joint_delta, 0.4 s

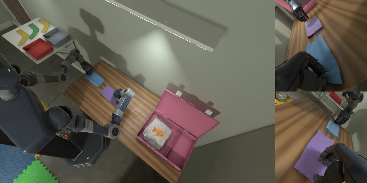R joints 46 47 -68 67 79 -80 -79, 495 -185 53, 0 1 -100, 3 100 1, 34, tips 15 22 124, 21 71 125, 4 71 125, -12 71 121, -28 73 109. L joints 9 46 24 40 16 -99 -114, 538 251 18, 0 0 -100, -1 100 0, 6, tips 14 -36 125, 21 -57 125, 4 -56 125, -12 -51 121, -28 -53 109. Torso joints 604. Base. Camera 118 -602 1161, 43 25 -87, 59 -81 6

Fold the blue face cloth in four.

R501500500502500499501501t500500500i500500500m500501500r500499501l500500500 L486495511535494476513494t502487496i500507498m500503499r500501500l500501500 B500500500
